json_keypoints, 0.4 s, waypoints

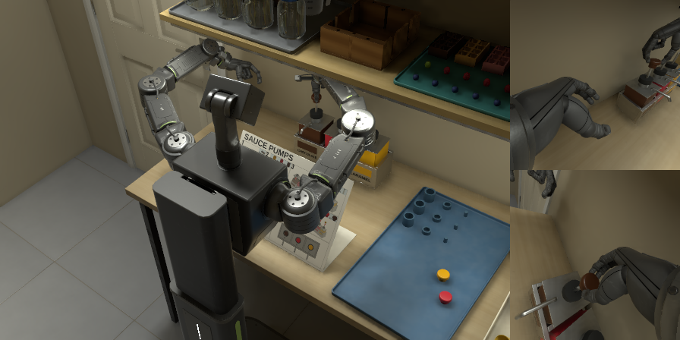R 623 106 262, 1 2 -100, 81 58 2, 28, tips 13 17 105, 19 57 105, 5 57 105, -8 36 46, -18 36 42. L 580 359 243, -16 -62 -76, -97 26 0, 49, tips 13 -8 104, 20 -70 106, 5 -70 106, -8 -34 55, -18 -33 50. Base. Camera -767 -805 1391, 56 50 -66, 62 -78 -6
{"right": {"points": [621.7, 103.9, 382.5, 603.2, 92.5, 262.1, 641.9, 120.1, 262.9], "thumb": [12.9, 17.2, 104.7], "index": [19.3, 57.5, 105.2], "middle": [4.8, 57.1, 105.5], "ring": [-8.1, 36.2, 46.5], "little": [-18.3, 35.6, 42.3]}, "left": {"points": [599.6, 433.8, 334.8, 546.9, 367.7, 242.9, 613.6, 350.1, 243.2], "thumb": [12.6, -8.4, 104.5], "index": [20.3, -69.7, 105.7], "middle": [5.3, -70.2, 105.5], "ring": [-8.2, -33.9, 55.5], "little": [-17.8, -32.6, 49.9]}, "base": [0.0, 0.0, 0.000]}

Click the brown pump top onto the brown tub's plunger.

{"right": {"points": [621.1, 104.5, 374.8, 608.6, 97.5, 254.5, 635.1, 116.4, 255.1], "thumb": [14.5, 36.1, 99.8], "index": [18.1, 47.6, 102.3], "middle": [5.3, 47.6, 102.5], "ring": [-8.2, 35.4, 46.9], "little": [-18.0, 35.6, 42.3]}, "left": {"points": [599.6, 433.7, 334.9, 547.0, 367.7, 242.9, 613.5, 350.2, 243.1], "thumb": [12.9, -7.7, 104.5], "index": [20.3, -69.5, 105.7], "middle": [5.2, -70.3, 105.5], "little": [-17.5, -32.5, 49.8]}, "base": [-0.1, 0.0, 0.000]}
